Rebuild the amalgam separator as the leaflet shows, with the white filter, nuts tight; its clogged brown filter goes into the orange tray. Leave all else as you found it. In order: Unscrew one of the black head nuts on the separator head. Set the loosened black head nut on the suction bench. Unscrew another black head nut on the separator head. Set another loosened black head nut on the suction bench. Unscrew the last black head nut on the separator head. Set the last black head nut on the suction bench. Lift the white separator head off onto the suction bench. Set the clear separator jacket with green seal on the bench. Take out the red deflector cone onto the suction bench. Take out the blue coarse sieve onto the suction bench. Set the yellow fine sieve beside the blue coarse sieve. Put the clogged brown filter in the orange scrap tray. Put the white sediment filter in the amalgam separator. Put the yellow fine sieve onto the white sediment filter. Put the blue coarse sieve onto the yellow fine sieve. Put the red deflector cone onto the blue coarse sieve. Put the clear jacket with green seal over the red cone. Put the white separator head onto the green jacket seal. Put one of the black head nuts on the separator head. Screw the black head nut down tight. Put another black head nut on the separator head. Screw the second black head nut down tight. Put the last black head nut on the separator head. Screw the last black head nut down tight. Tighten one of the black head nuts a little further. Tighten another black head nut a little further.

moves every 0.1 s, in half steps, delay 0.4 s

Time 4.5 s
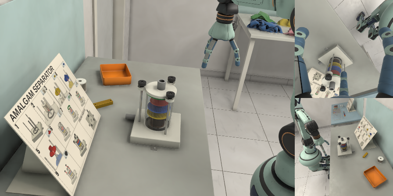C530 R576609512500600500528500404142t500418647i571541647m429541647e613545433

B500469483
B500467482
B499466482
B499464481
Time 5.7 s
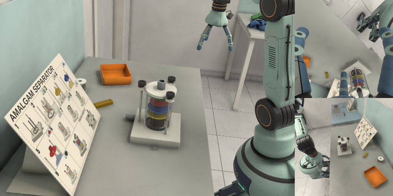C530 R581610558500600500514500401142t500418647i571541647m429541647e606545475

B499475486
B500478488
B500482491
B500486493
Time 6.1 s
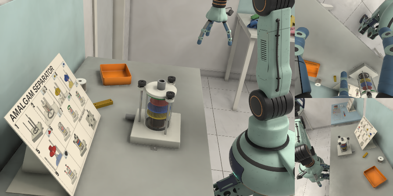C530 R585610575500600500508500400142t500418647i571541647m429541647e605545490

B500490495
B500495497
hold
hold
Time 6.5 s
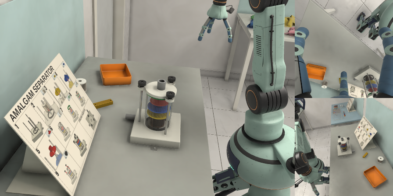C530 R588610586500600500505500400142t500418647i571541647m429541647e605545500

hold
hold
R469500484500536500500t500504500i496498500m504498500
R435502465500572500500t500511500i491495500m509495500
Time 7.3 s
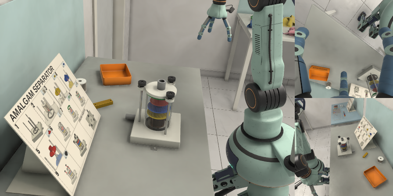C530 R586610587500600500493500400142t500419647i570540647m430540647e605545502

R425502437499604502500t500506499
R426500433499604502500t500502498i499499497m501499497
R430500428500604503500t500506499i493496499m507496499
R434500424500604503500t500508500i490494500m510494500
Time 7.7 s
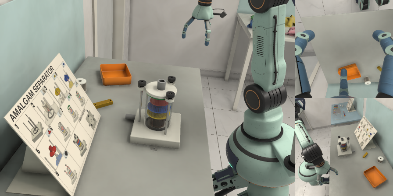C530 R568610576501600500428501431122t500430648i559534649m441534649e605544497

R442500421499604502500t500510500i490494500m510494500
R447500417499604502500t500510500i490494500m510494500
R453500414499604502500i490494500m510494500
R457500412497604503500t500506500i489494500m511494500
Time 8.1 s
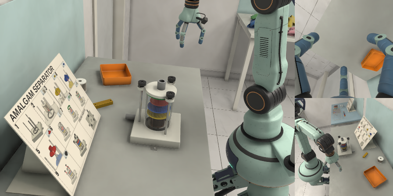C530 R552610561501600501400501503102t500439647i550529647m450529647e606544493

R465500412497604503500t500509500i495497500m505497500
R472502410499604502500t500512500i495498500m505498500
R476502408499604502500t500512500i497498500m503498500
R482500408499606502500t500507498i488494497m512493497
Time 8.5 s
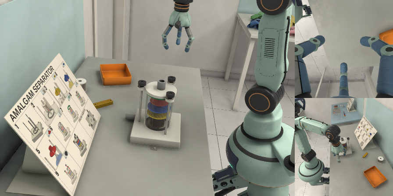C530 R540610543501600501432500573076t500450647i538522647m462522647e609543491

R489500411499604502500t500517495i475486490m525486490
R494502413499602502500t500506498i494497498m506497498
R498502411499604502500t500499501i507504502m493504502
R502504412497602500500t500493503
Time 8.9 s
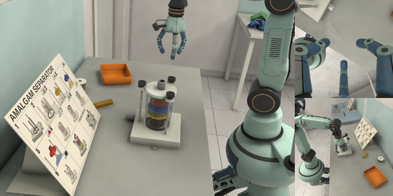C530 R533610523500600501504499600058t500462647i531518647m469518647e613543490

R505512427497584500500
R505518446499564502500i504502501
R502514470499536502500
R501504490497512500500
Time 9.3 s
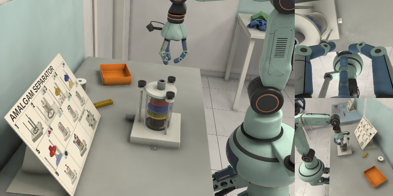C530 R532611503500600501574499567034t500471644i520512643m480512643e617542491

hold
hold
R501522498500500500500
R501542496t500505500i496498500m504498500
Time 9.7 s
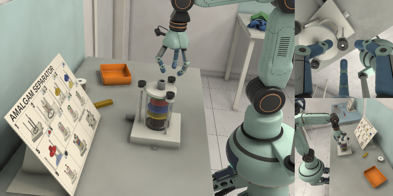C530 R532614491500600501597500525051t500466647i529517646m471516646e619542493

R501540496
R501528498t500505500i496498500
Rt500505500i496498500m504498500
R500504500t500505500i496498500m503498500
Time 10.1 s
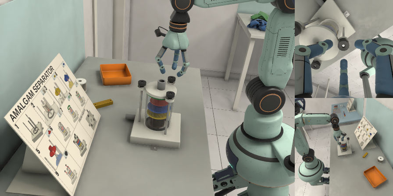C530 R532615491500600500597500524051t500466647i529517646m471517646e619542493

Rt500505500i496498500m503498500
Rt500505500i496497500m503498500
Rt500505500i496497500m503498500
Rt500505500i496497500m503498500
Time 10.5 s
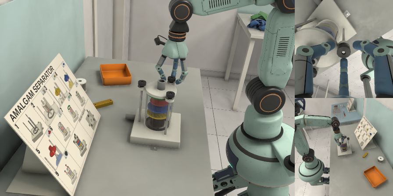C530 R533622490500600500597500524041t500472647i525515646m475514646e618542493

Rt500505500i496498500m504498500
Rt500500499i496498500
R501500498500492500500t500501500i499499500m501500500
R501500498500454500500t500507497i492495496m507496497
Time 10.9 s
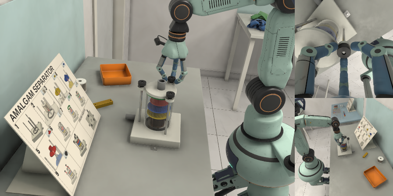C530 R533622490500600500597500524031t500478647i520512646m479512646e618542493

R500500500500412500500t500514494i485491491m514491492
R500500500500394500500t500516492i482489489m517490490
R501498498500390500500t500517492i482487489m518490490
R501498498500390500500
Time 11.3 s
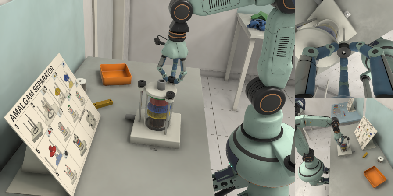C530 R533622490500600500596500527027t500479647i518511647m481511647e618542493

R500498500500390500500
R500498500500390500500
R500498500500392500500
R500498500500390500500
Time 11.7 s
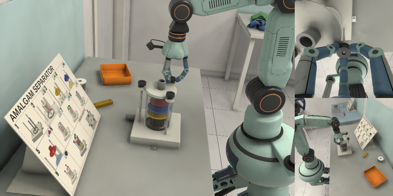C530 R533622490500600500553500585023t500481646i516511646m483510645e618542493

R500498500500390500500
R500498500500390500500
R500498500500388500500i483486489
R500498500500392500500
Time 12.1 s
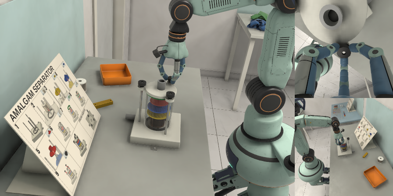C530 R533622490500600500473500596023t500481646i516511646m483511645e618542493

R500498500500392500500m516489491
R500498500500390500500
R500498500500390500500
R500498500500390500500i484485489
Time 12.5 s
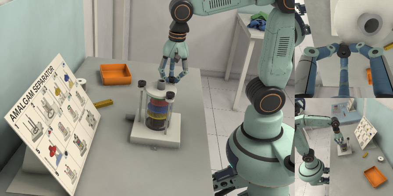C530 R533622490500600500410500544023t500481646i516511646m483511645e618542493

R500498500500392500500
R500498500500390500500
R500498500500390500500
R500498500502390501500
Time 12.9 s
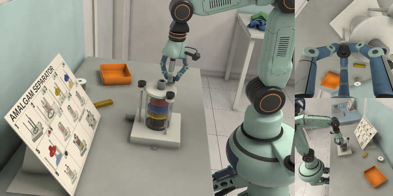C530 R533622490500600500407500463023t500481646i516511646m483510645e618542493

R500498500502390501500
R500498500500390500500
R500498500500398500500t500513494i487489492m512491494
R500498500500436500500t500504498i496496498m504497498
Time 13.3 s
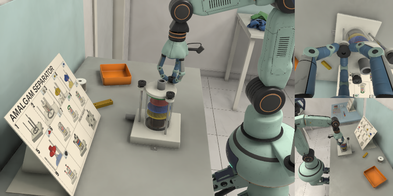C530 R533622490500600500465500406023t500481646i517510646m483510645e618542493

R500498500500488500500t500499500i501500500m499500500
R498498499500544500500t500497500i503501500m497502500
R500498500500588500500t500495500i504502500m496503500
R500500500500606500500t500493500i505504500m493503500
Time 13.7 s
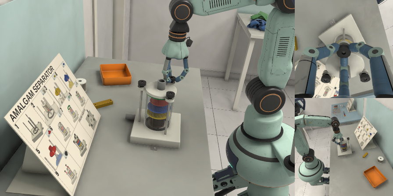C530 R533622490500600500545500411023t500481646i517510646m483510645e618542493

R500500500500608500500m495502501
R500500500500610500500t500497500m497501501
R500500500500610500500
R500500500500610500500i501500500
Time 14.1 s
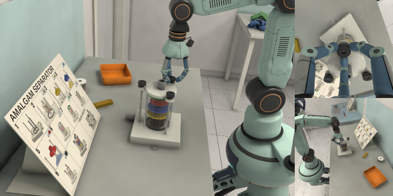C530 R533622490500600500520500402029t500477647i519511646m481512646e618542493

R500500500500610500500
R500500500500608500500
R500500500499610502500
R500500500499610502500
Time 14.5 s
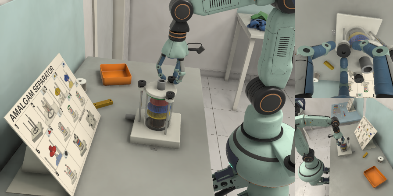C530 R533622490500600500442500419040t500472647i524514646m476514647e618542493

R500500500500610500500
R500500500500610500500
R500502500500608500500
R500500500500608500500
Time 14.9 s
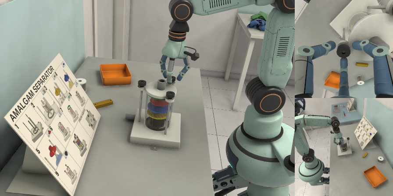C530 R533622490500600500401500489040t500472647i524514646m476514647e618542493

R500500500500610500500
R500500500500608500500
R500500500500608500500
R500500500499610502500
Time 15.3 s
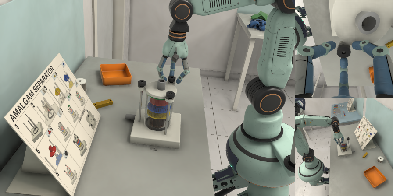C530 R533622490500600500425500566040t500472647i524514646m476514647e618542493

R500500500500610500500
R500500500500608500500
R500500500500608500500
R500500500500610500500
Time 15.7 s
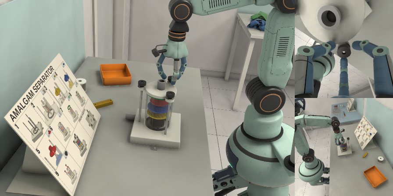C530 R533622490500600500499500600040t500472647i524514646m476514647e618542493

R500500500500602500500t500505500i496498500m504497500
R500500500500564500500
Rt500505500i496498500m504497500
R500500500500504500500t500505500i496498500m505497500
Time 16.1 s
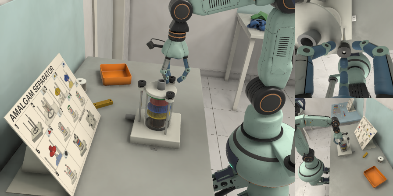C530 R533622490500600500573500568040t500472647i524514646m476514647e618542493

Rt500505500i496498500m505498500
Rt500505500i496498500m505498500
Rt500500499i496497500m501500500
R500500500501492498500t500505498i495497498m506496497
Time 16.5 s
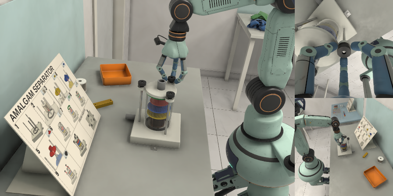C530 R533622490500600499597500525031t500477647i521512646m479512647e618542493

R500500500502454501500t500511495i488493494m514492493
R500500500500412500500t500513494i486492492m516491491
R502500501500394500500t500512495i486490492m517492491
R499500502500390500500t500514494i484489491m519491490
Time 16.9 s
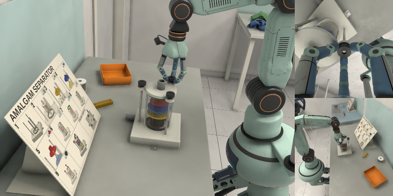C530 R533622490500600499597500525026t500480647i518511647m482511647e618542493

R500498500500390500500t500515493i483488490m521491489
R500498500500392500500t500516492i482488489m522490488
R499498502500390500500
R499498502500390500500
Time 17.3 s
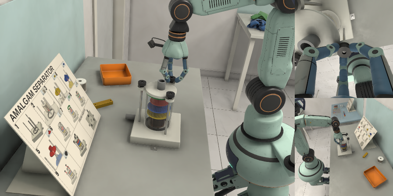C530 R533622490500600500570500572023t500481646i517511646m482509646e618542493

R499498502500390500500
R499498502500390500500
R497498500500392500500
R497498500500392500500
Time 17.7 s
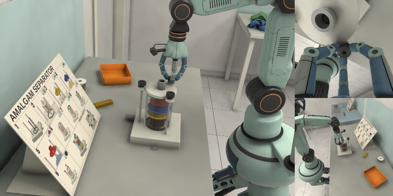C530 R533622490500600500493500600022t500481646i517511646m483509646e618542493

R498498499500390500500i482487488m522492488
R498498499500390500500
R498498499500390500500
R498498499500392500500
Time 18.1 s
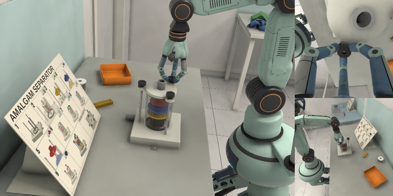C530 R533622490500600500421500562022t500481646i517511646m483508646e618542493

R498498499500390500500
R498498499500388500500
R500498497500392500500
R500498497500392500500
